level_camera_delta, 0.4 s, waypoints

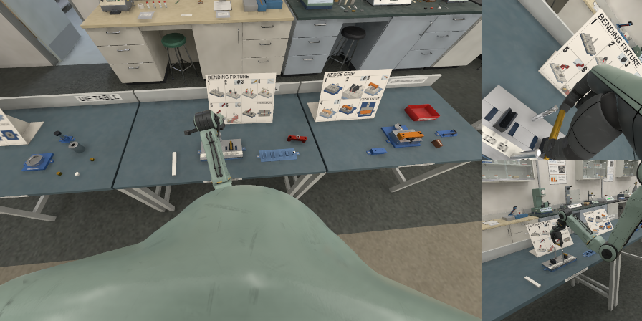R -122 666 538, 15 99 1, -7 0 100, 33, tips 20 21 149, 20 90 150, 8 54 76, -14 52 68. Camera 834, 0 87 50, 100 0 0

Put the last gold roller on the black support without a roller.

R447569502500500501485t501513498i501487498m500499501r500500500
